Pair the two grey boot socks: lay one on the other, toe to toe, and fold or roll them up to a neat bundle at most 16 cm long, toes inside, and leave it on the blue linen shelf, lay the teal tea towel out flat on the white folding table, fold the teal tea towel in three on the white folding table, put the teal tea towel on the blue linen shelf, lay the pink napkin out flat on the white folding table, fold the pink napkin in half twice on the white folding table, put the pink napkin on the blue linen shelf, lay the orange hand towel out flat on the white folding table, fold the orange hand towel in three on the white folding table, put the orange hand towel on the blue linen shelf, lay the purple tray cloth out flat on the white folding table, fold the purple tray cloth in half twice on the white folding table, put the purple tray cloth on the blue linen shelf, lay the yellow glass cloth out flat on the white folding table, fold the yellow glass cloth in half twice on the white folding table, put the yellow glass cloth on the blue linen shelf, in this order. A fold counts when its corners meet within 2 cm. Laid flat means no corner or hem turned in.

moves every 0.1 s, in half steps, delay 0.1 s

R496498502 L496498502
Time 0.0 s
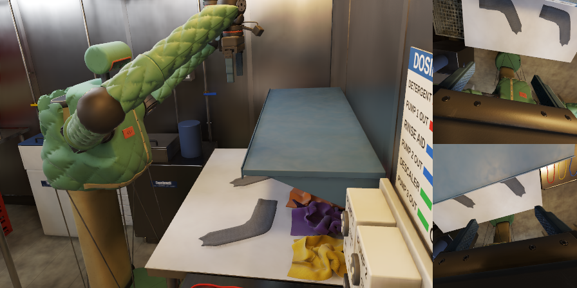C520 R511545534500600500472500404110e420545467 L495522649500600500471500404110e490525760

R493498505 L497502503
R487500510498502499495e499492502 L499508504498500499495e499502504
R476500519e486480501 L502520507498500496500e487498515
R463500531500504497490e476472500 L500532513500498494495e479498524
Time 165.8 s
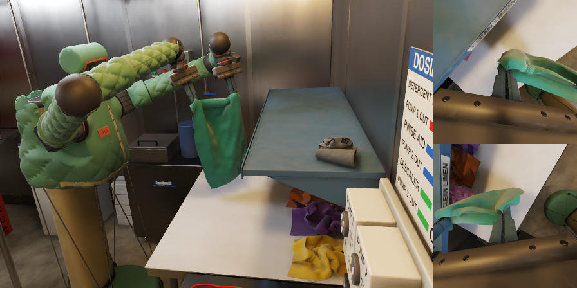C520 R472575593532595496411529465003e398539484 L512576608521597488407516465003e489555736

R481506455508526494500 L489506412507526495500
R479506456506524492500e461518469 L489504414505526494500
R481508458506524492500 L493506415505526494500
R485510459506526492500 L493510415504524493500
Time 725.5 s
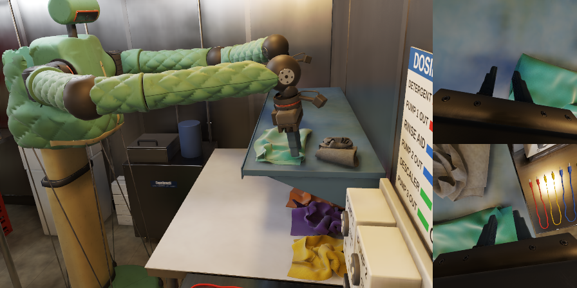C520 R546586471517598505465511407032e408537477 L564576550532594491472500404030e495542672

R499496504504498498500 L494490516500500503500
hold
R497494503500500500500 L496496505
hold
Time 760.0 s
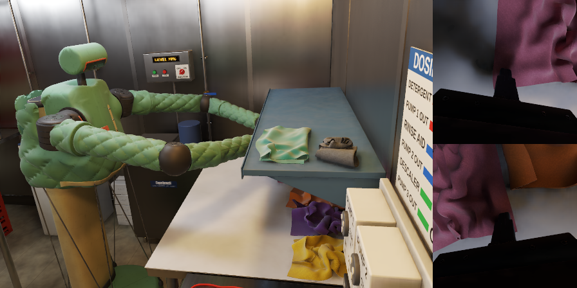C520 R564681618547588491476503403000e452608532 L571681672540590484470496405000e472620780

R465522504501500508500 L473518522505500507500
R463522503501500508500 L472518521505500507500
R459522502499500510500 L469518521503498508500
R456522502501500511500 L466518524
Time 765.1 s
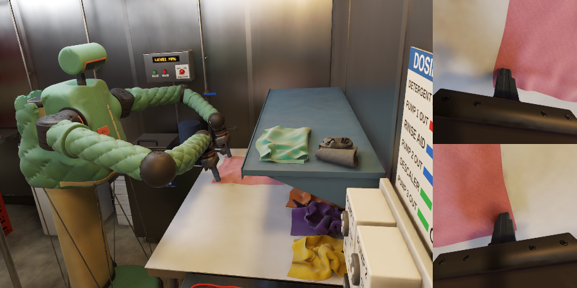C520 R488681630527596494477500403000e441609513 L504681702527596493478499403000e435610817

R459514505 L458514503
R462514504 L462514504502498501500
R466512503 L466512506
R470512501 L471512504
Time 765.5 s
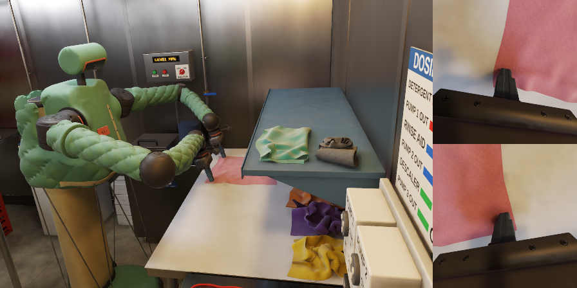C520 R480681631527596494478500403000e441609512 L496681703527596494478500402000e431608820

R476512500 L475510502
R480510502 L480510502
R486508501 L487508500
hold
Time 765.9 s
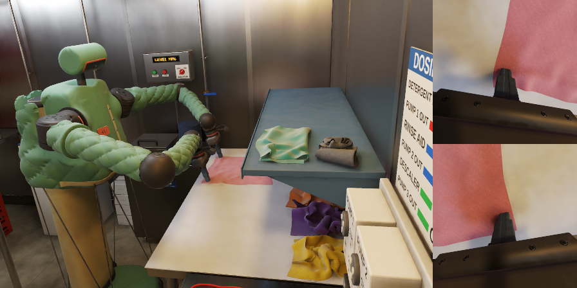C520 R476681632527596493478500403000e440610512 L492681704527596494478500402000e429607821

hold
R497508497 L496508502
R495508496
R495506496 L496506505
R497506495 L498506506
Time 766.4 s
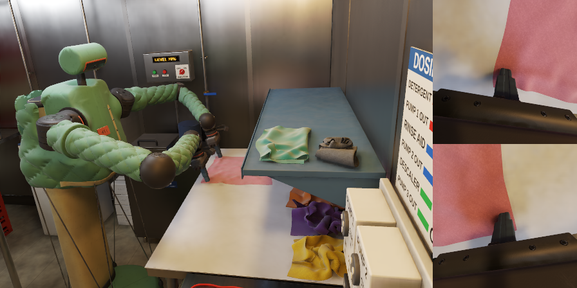C520 R476681632526596493478500403000e440610512 L492681704527596494478500402000e428607821

R497506495
R497506495 L499506502500500500500
hold
hold
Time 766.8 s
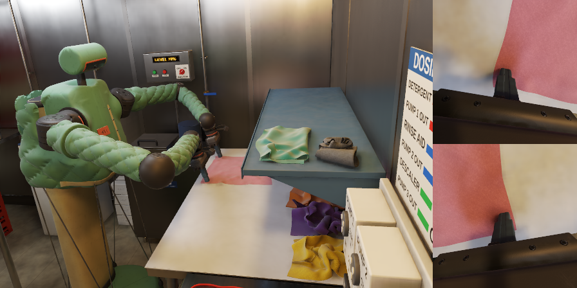C520 R475681631526596494478500403000e440610511 L492681705526596494478500402000e428607822

hold
R497494497 L498494499
R497484497 L498482499
R498470499 L500468497
R494464500500500500514 L500458497500500500514
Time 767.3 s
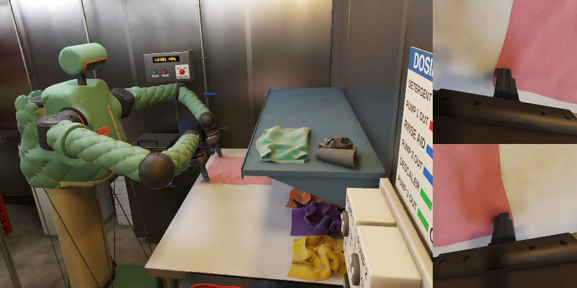C520 R475680631526596493478499403000e440609511 L492680705526596494478500402000e427606822

R495464503502498501507 L509454492500500500507
R495470506502498504513 L523452485500500500513
R498474509500500506500 L538454477502500501500
R498476512502500507518 L550454469502500501518
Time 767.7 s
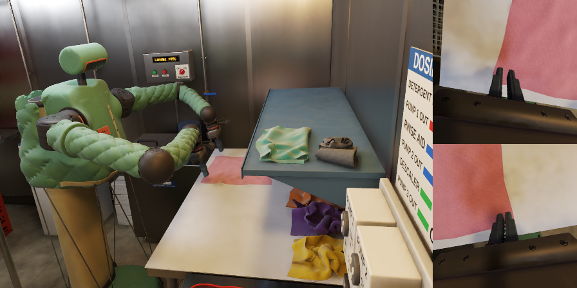C520 R475673631525597494478500402004e440605511 L495670703526596494478499402004e429605821

R498476514502500507500 L560454464500500503500e562512458
R498476514502500507507 L561458463502500501507
R497478516502500507500 L558462460502500501500
R497482519503500505504 L552470458502500501504
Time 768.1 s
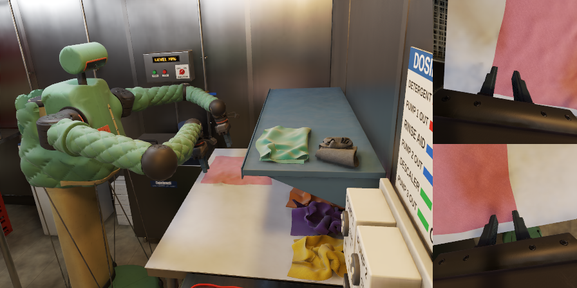C520 R475668635520598495478500402029e442603513 L508661696524597494478500402029e441607814

R500482521502500504500 L548480459
R503482524500500503503 L546490458500500497503
R504484529 L546494452
R506484536502500501503 L547494445500500497503e558514441
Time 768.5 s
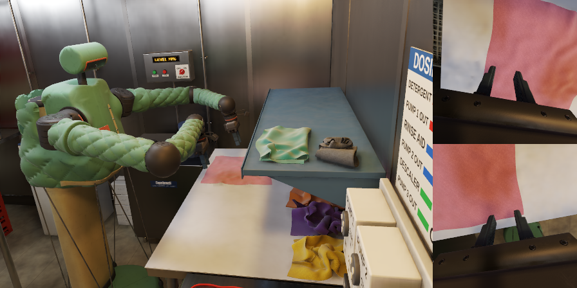C520 R476665639516599496478500402036e445601517 L519657688524597495478500402036e452611804

R510482540 L549492439500500497500
R511482543502500501503 L549490434498500496503
R511484546 L544492433500500494500
R511484549 L543494434500500494500
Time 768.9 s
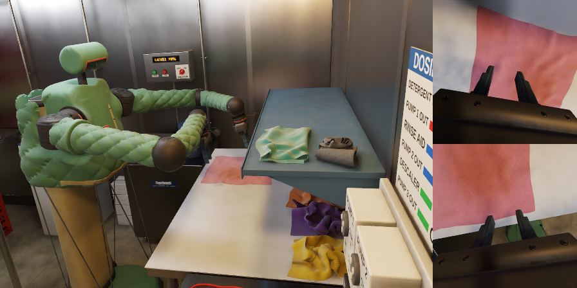C520 R478662648515599497478500402042e449600525 L530656675525597494478500402042e463614792

R509484547499500502500 L540494437500500494500
R506486545499498502504 L537492442498500496504
R504488538 L532492451498500496500e536506449
R502490528 L525494461498500496500
